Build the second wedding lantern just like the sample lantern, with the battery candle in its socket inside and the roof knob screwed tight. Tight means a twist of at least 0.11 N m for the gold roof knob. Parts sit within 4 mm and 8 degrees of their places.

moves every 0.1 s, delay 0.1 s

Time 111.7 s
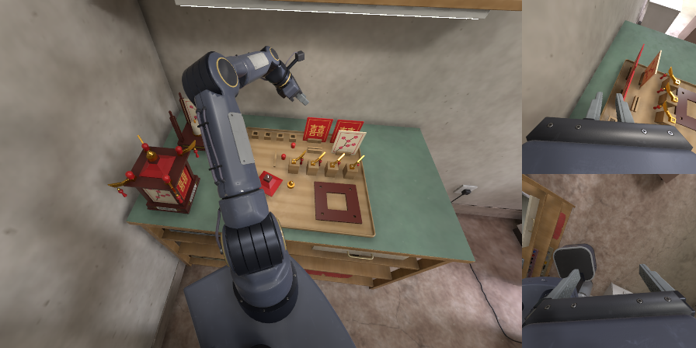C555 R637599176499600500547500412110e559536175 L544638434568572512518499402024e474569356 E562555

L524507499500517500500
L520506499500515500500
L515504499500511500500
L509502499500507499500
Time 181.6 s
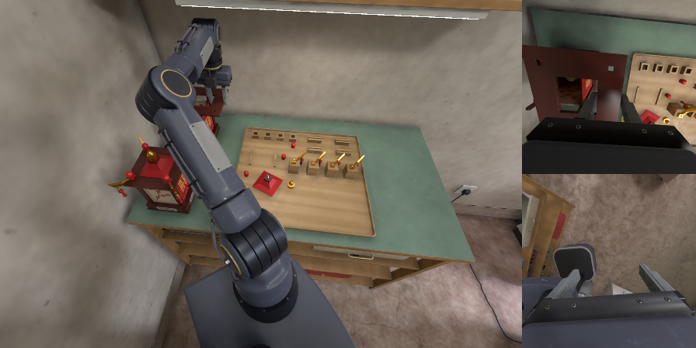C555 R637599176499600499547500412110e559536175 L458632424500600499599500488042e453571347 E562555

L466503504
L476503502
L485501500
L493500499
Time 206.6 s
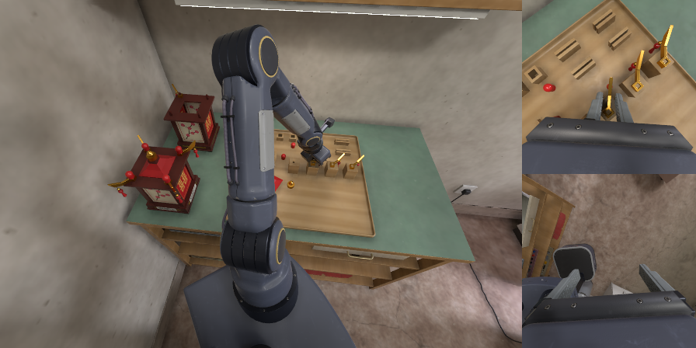C555 R637599176499600500547500412110e559536175 L553668386535590527561500421022e493552345 E562555

hold
hold
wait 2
L499496500
L499491500
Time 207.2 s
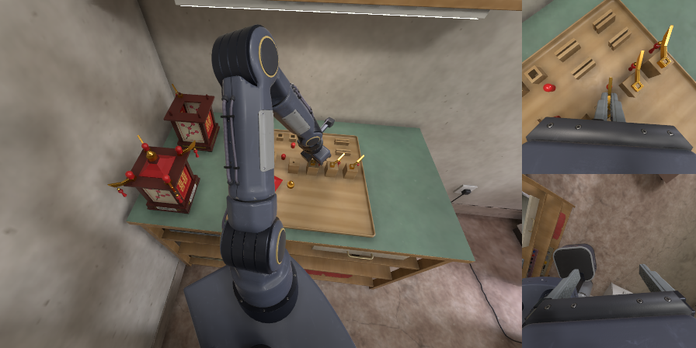C554 R637599176499600500547500412110e559536175 L553668386535590527561500421005e493552345 E562555

L499485500
L498480501
L494469504
L488461507
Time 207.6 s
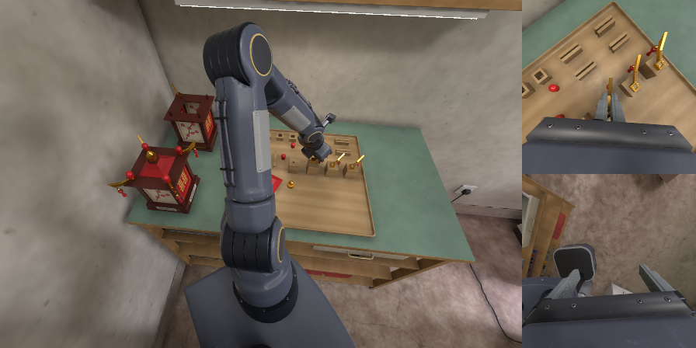C555 R637599176499600500547500412110e559536175 L553661386534590527561500421005e487549341 E562555

L482463510
L478471514
L472479518
L466482522
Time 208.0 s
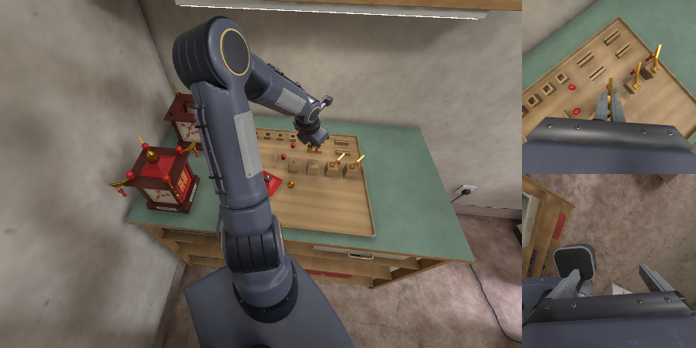C554 R637599176499600500547500412110e559536176 L545648391535590527561500421005e479545333 E562555

L461485524
L459487526
L455488528e483503497
L453490529
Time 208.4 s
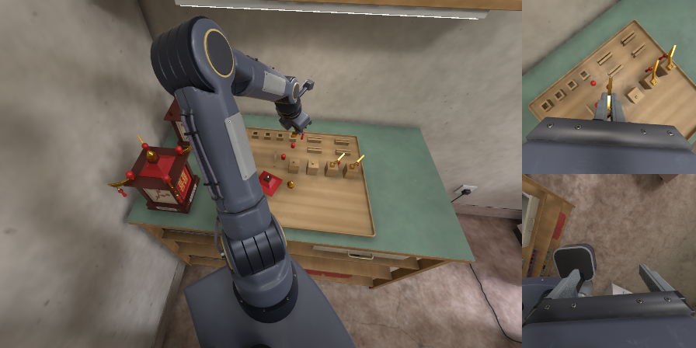C554 R637599176499600500547500412110e559536176 L532642400535590527561500421005e475545331 E562555

L453491529
L453491529
L454490528
L456490528
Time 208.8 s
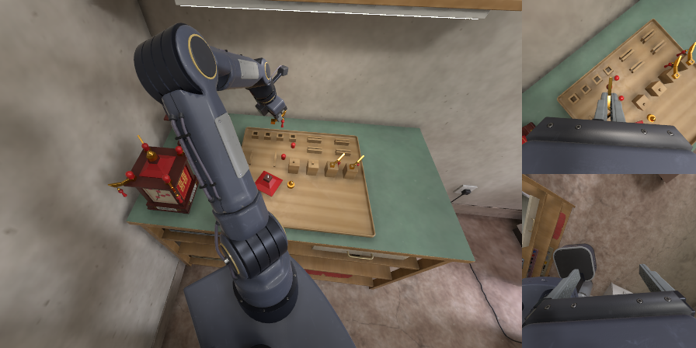C555 R637599176499600500547500412110e559536175 L513638412535590527561500421005e468547332 E562555

L458490529
L459490531
L461491532
L463491532
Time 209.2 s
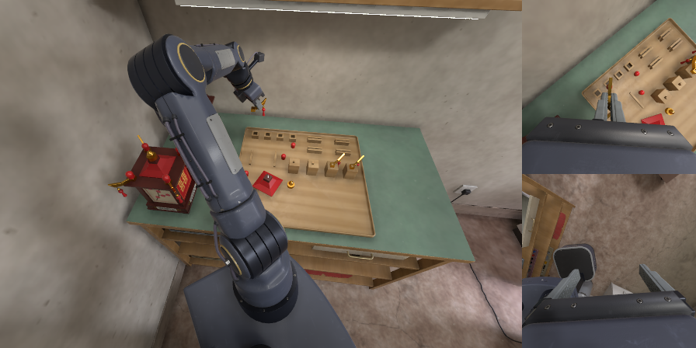C555 R637599176499600500547500412110e559536175 L493634425535590527561500421005e461555338 E562555

L462490532
L461490529500499500500e488528520
L460492525
L458494521
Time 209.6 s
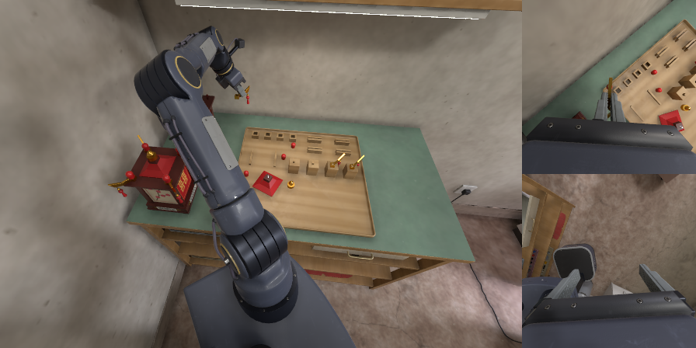C555 R637599176499600500547500412110e559536175 L480631437535590526561500421005e458563344 E562555

L457497515
L456500509
L458503505
L466505503
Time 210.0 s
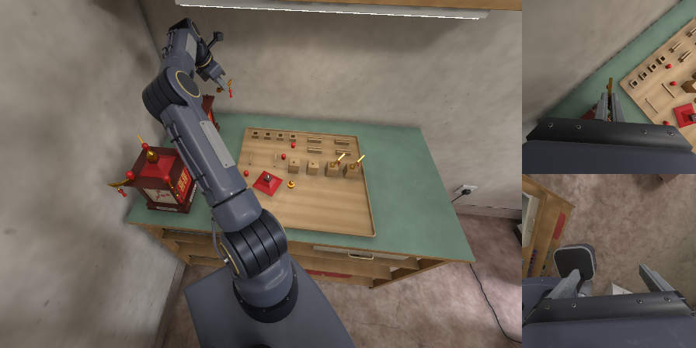C555 R637599176499600500547500412110e559536175 L462629443535590526561499421005e454575350 E562555

L476506502
L485505501
L494503500500500501500
hold
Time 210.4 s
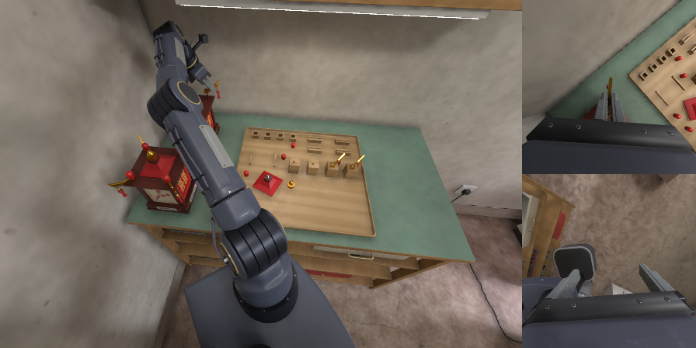C555 R637599176499600499547500412110e559536175 L451632445535590527562500421005e453582353 E562555

hold
hold
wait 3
L501498499
hold
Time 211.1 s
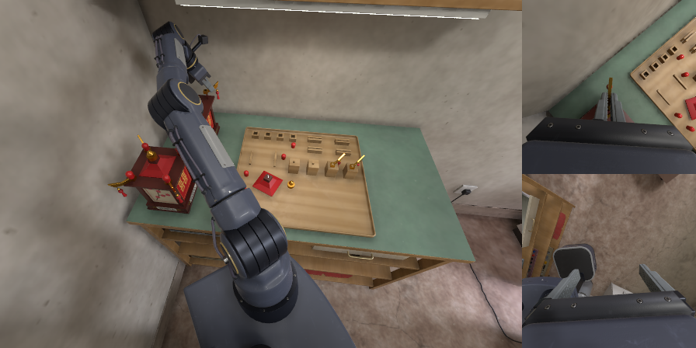C555 R637599176499600499547500412110e559536175 L451632445534590526562500421005e453582354 E562555

hold
hold
L501500499500499499500
L502501499
L501501499
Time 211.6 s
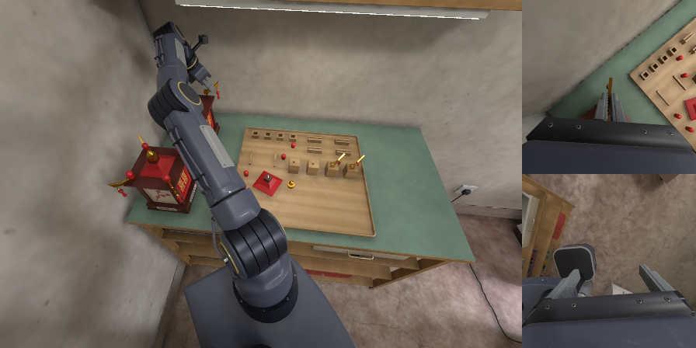C555 R637599176499600499547500412110e559536175 L451633445535590527562499422005e453582354 E562555

L500501499
L499503499
L500503499
L500503499
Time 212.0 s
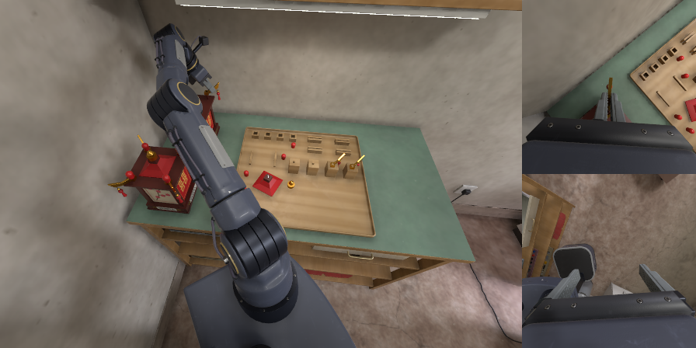C555 R637599176499600499547500412110e559536175 L451634445535590527562499422005e452582353 E562555

L500503499
L500504498
L500504499
hold
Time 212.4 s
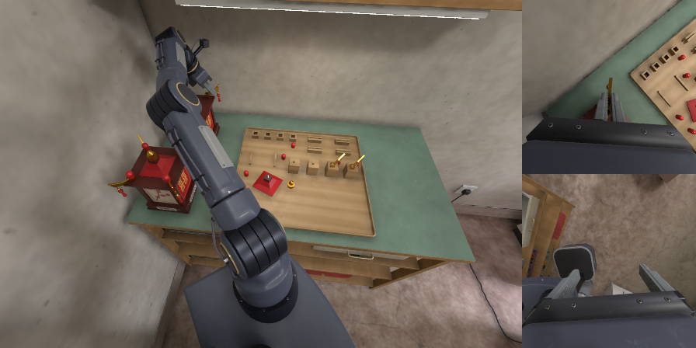C555 R637599176499600499547500412110e559536175 L452636445535590527562499422005e452582353 E562555

L500500499
hold
hold
L500502499
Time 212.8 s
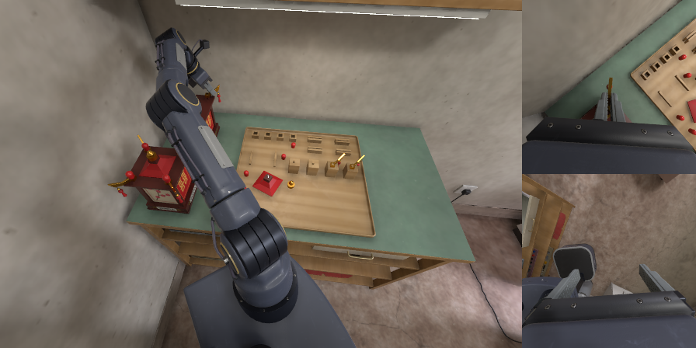C555 R637599176499600499547500412110e559536175 L452636445535590527562499422005e452582353 E562555

L500505499
L499506499
L499504499
L500502499
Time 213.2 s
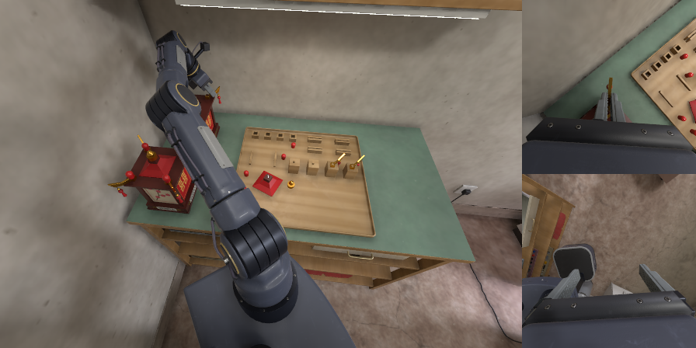C555 R637599176499600499547500412110e559536175 L451638445535590527562499422005e451583353 E562555

L500501499
L500500499
hold
hold
L500500499500500500517
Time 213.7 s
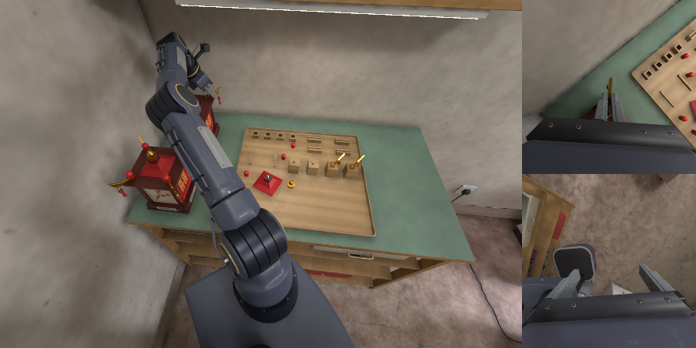C555 R637599176499600499547500412110e559536175 L451639445535590527562499422005e451583353 E562555

hold
hold
hold
hold
hold
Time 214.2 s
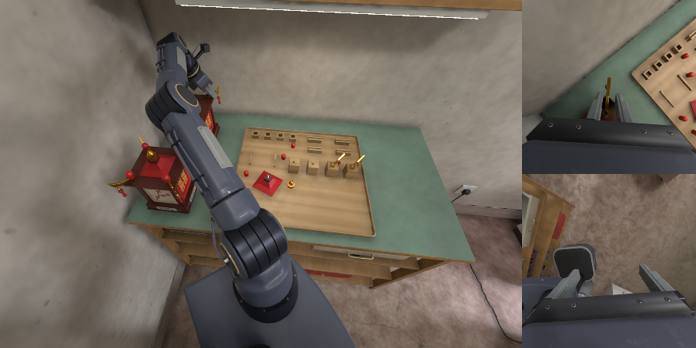C555 R637599176499600499547500412110e559536175 L451639445535590527562499422022e451583353 E562555

hold
hold
L499492498
L498484497
L497477495
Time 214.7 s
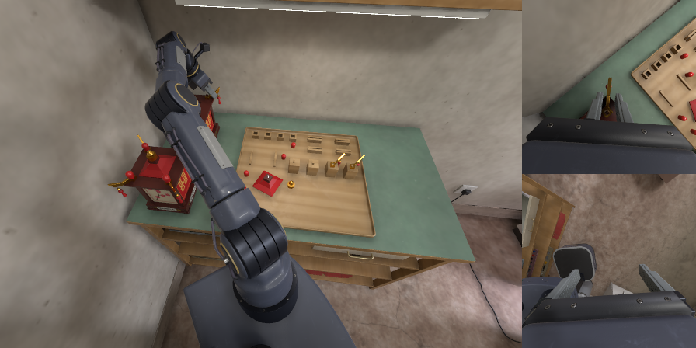C555 R637599176499600499547500412110e559536175 L451636444535590527562499422022e451582353 E562555

L501476491
L515481483
L530488474
L538494469e501458467
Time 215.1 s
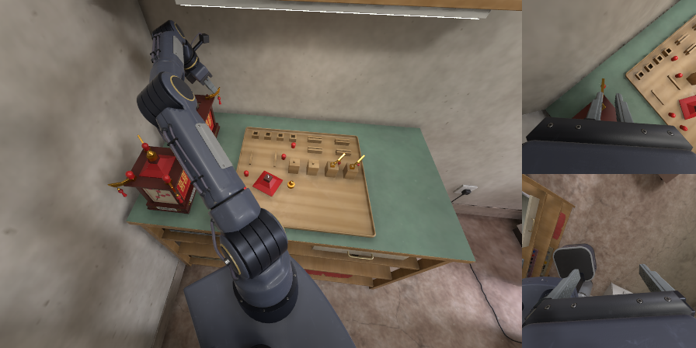C555 R637599176499600499547500412110e559536175 L455630440534590527562499422022e452575349 E562555

L541498468e506462469
L542502470
L544505471
L545506472
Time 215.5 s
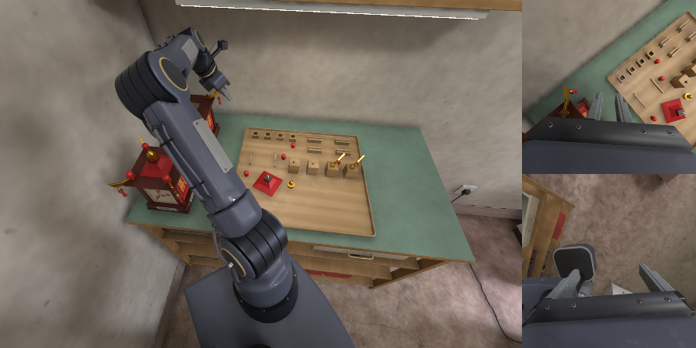C555 R637599176499600499547500412110e559536175 L471630428534590527562500422022e454559337 E562555

L545508472
L545509472
L544509473
L544509474
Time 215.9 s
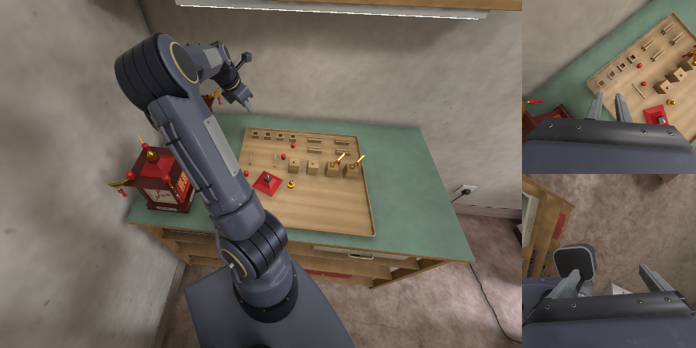C555 R637599176499600499547500412110e559536175 L492634415534590527562500422022e464548329 E562555

L545510474
L546510473
L545510474
L546510473
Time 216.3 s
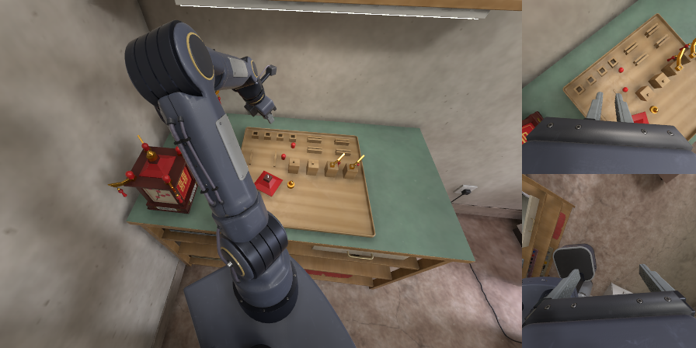C554 R637599176499600499547500412110e559536176 L511638405534590527562500422022e471544326 E562555

L547509473
L548509472
L547509472
L548509472
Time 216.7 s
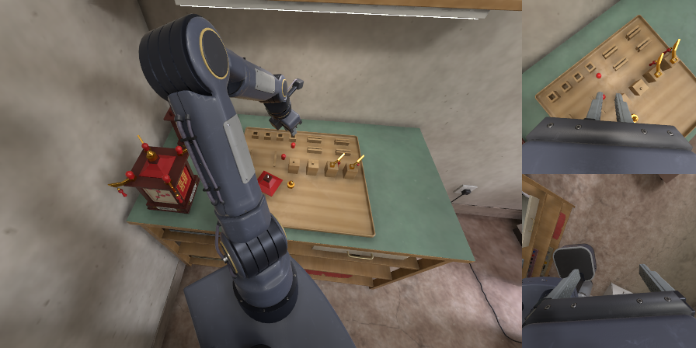C554 R637599176499600499547500412110e559536176 L531643394534590527562500422022e476542326 E562555

L548510472
L545511475
L545512478
L543515481501500500500e519511523
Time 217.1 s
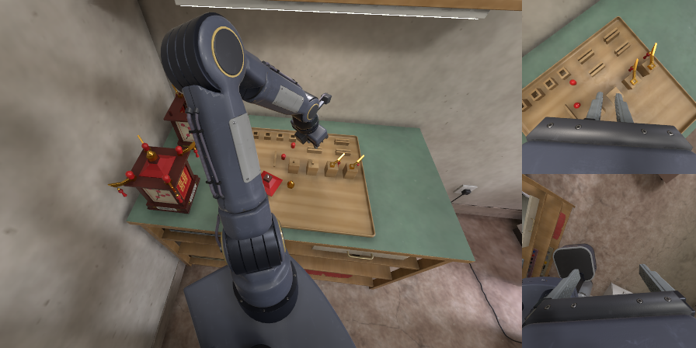C554 R637599176499600499547500412110e559536176 L548647385534590527562500422022e480543330 E562555

L541517485e522513525
L536523492e527516527
L533532500500500499500e533520530
L524534505
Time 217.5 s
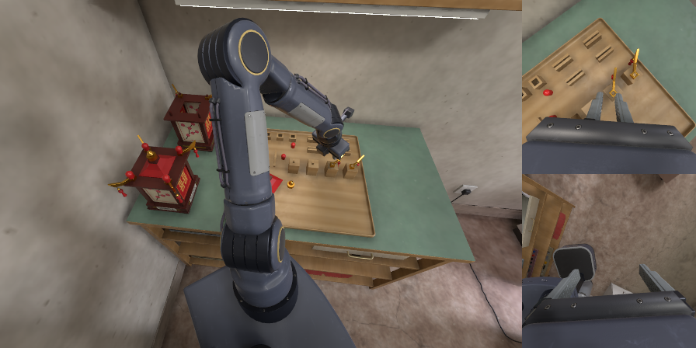C554 R637599176499600500547500412110e559536176 L564655380534590528562501421022e489548340 E562555

L515527507
L507517506
L504511504
L502507503
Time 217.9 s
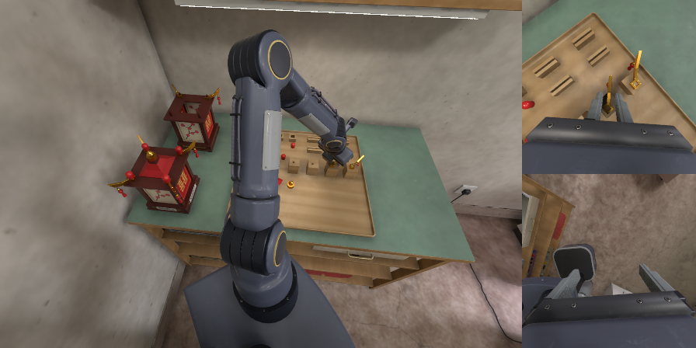C555 R637599176499600500547500412110e558536175 L570666383535590527562500421022e499555349 E562555

L502505502
hold
hold
hold
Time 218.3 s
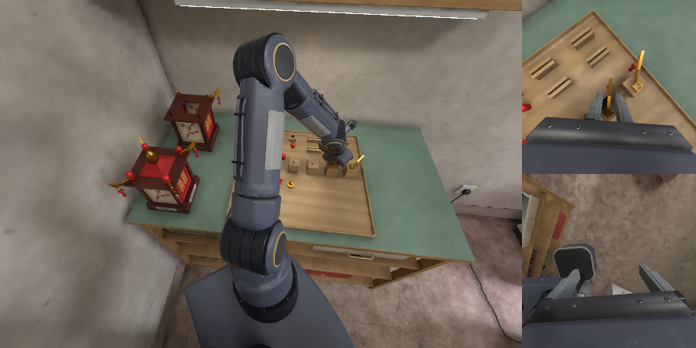C555 R637599176499600500547500412110e559536175 L571668384535590527562500421022e501557350 E562555

hold
hold
L498500499
hold
L499499500
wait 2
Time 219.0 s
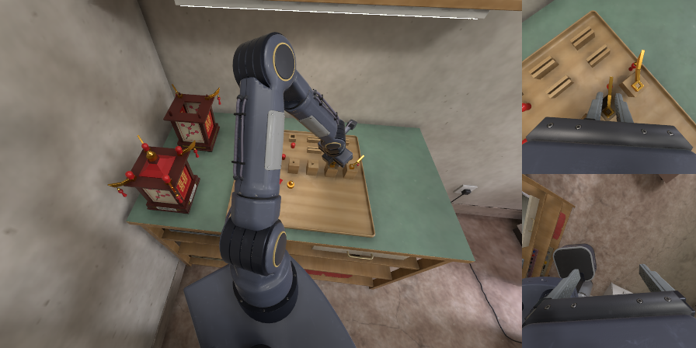C554 R637599176499600500547500412110e559536175 L571668383535590527562500421022e501557350 E562555

L499500499500500500478
hold
hold
hold
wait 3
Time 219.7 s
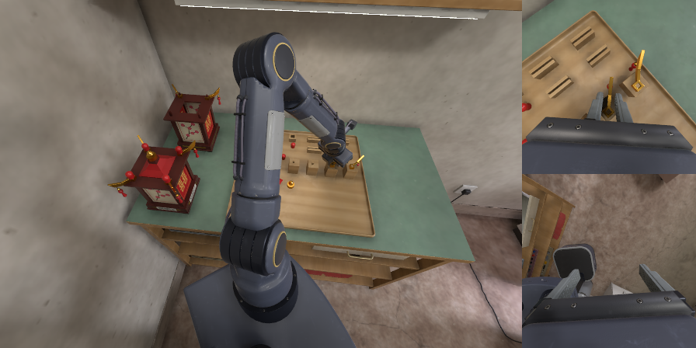C554 R637599176499600500547500412110e559536175 L571668383535590527562500421014e501557350 E562555

L500499500
hold
hold
L500495500
L499490500
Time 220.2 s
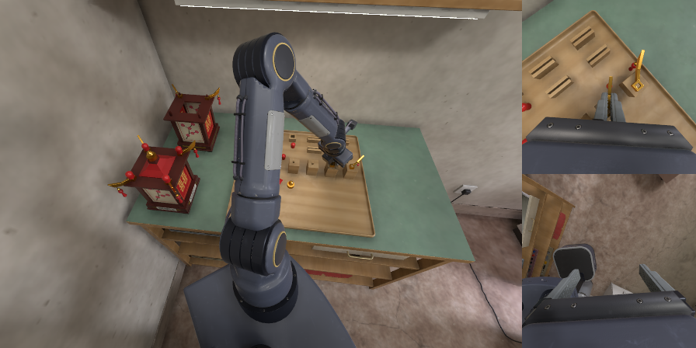C555 R637599176499600500547500412110e559536175 L571668383535590527562500421005e501557350 E562555

L498482500500499500500
L497476501500498500500
L491466501499495500500
L484460502499491500500
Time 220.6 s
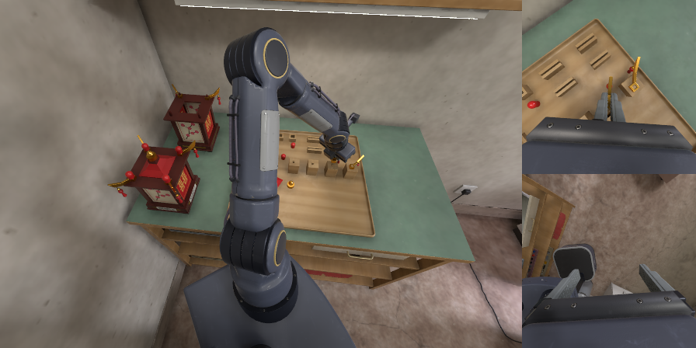C555 R637599176499600499547500412110e559536175 L570660384534590528564500423005e498554348 E562555

L476465502500486500500
L471474503500482500500
L464481504500479500500
L461483505500479500500
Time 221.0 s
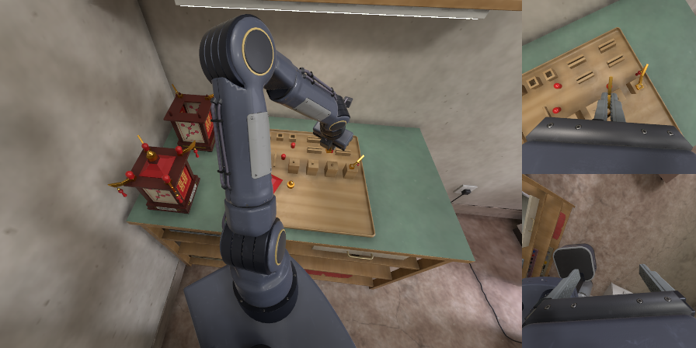C554 R637599176499600499547500412110e559536176 L560647385528590534578499438005e491546337 E562555

L456485505500479500500
L453487504500479500500
L450489504500480500500
L449490504499480501500
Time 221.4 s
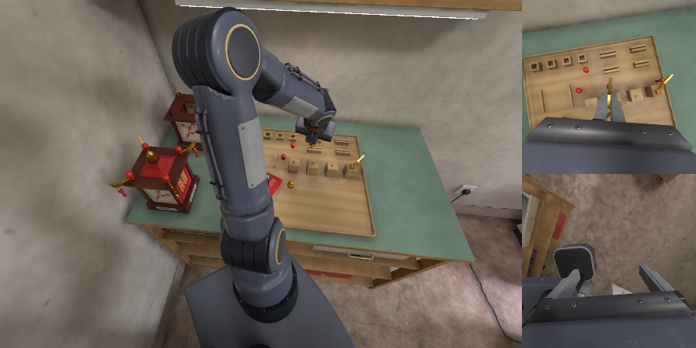C554 R637599176499600499547500412110e559536176 L542641387517590541593499464005e486540326 E562555

L447491505499479501500
L449492504500479500500
L451492504500479500500
L453491504500479500500
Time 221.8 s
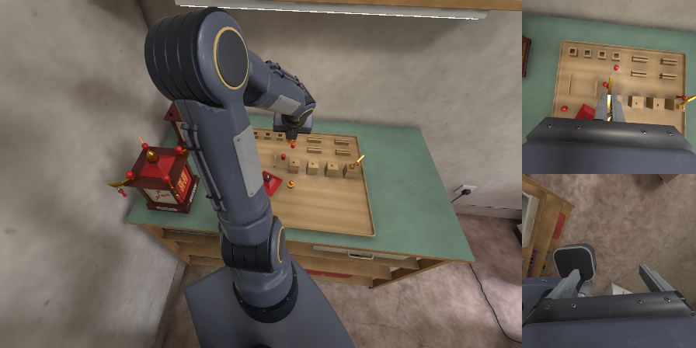C554 R637599176499600500547500412110e559536176 L519637389502590543600499496005e482536314 E562555

L456492504500480501500
L458493503500480501500
L459493503500479500500
L460493504500479500500
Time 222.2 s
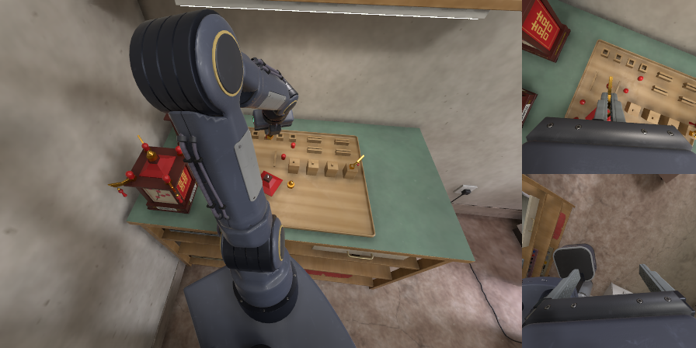C554 R637599176499600500547500412110e559536176 L504635390491590542598500522005e481535310 E562555

L460493504500479500500
L460494504500480501500
L461494503500480500500
L462494503500480500500
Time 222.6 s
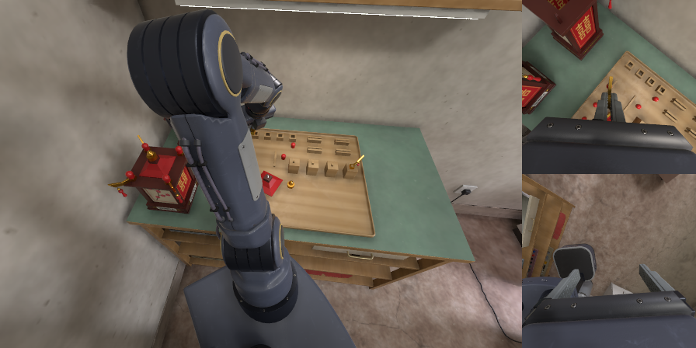C554 R637599176499600500547500412110e559536176 L487632391479590538587500549005e481534308 E562555

L462494504501479500500
L462495504500479501500
L463496504500480501500
L463496504500480500500
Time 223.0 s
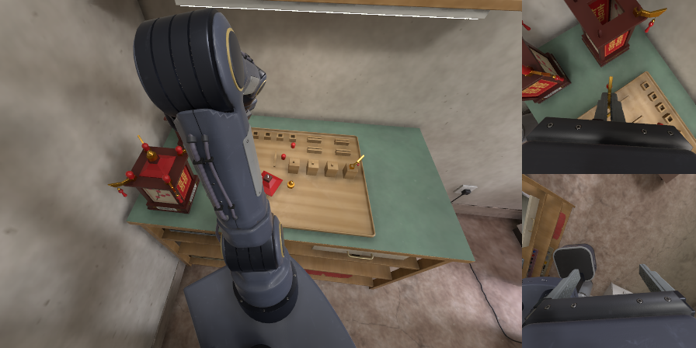C554 R637599176499600500547500412110e559536176 L472630393469590530569500573005e482535310 E562555

L463496503500480500500
L463497503500479500500
L465498504500480500500
L465499504500480500500
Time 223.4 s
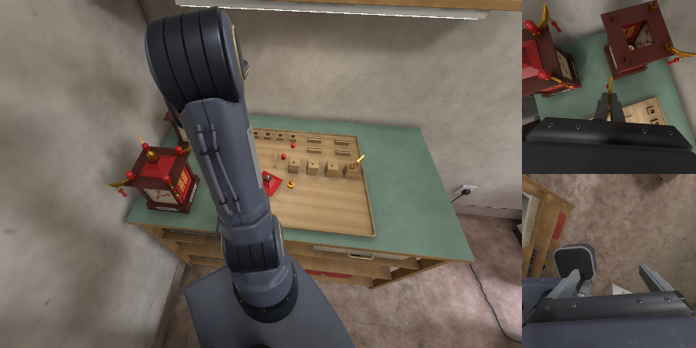C554 R637599176499600500547500412110e559536176 L457629394462590520545500589005e482536315 E562555

L466499504500480501500
L466499503500479501500
L467499503501479500500e493510519
L466499503501479500500
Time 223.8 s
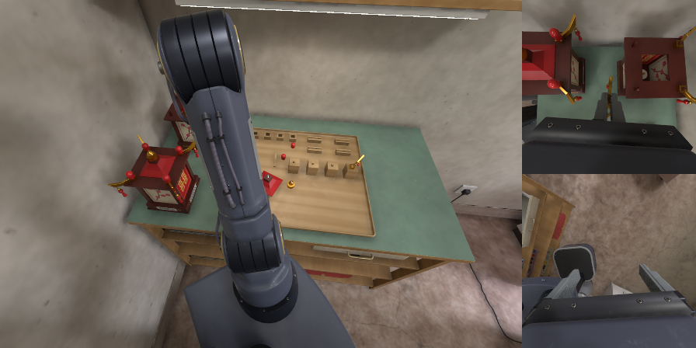C554 R637599176499600500547500412110e559536175 L444629396457590507517500599005e482539323 E562555

L466500503500480500500
L469500504500480500500
L469499504500480501500
L470499505500480501500
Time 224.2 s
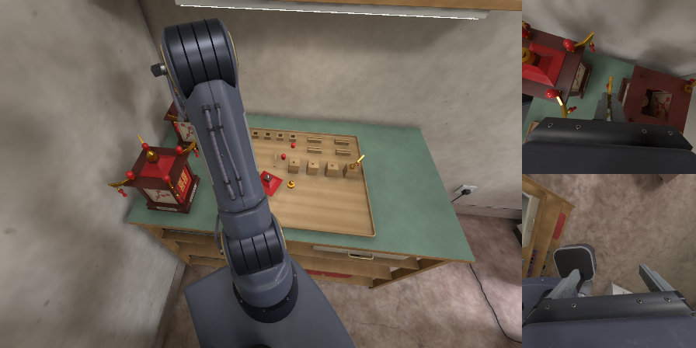C555 R637599176499600500547500412110e559536175 L430629397457590495487500599005e478544331 E562555

L470500506500479500500
L472500508500479500500
L473501513500480500500
L476502519501481501500
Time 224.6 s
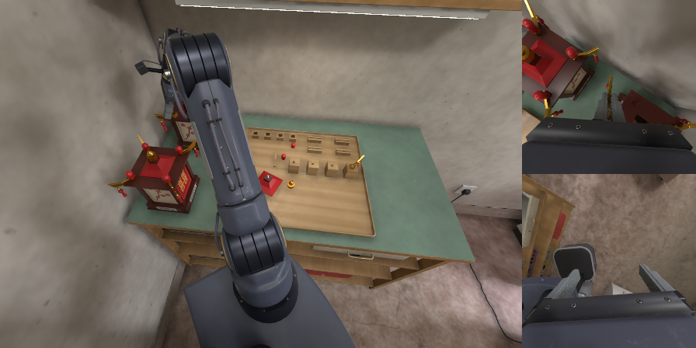C555 R637599176499600500547500412110e559536175 L418629400460590482459500591005e474553342 E562555

L481504523501483501500
L487505524500485501500
L493504515
L497501505
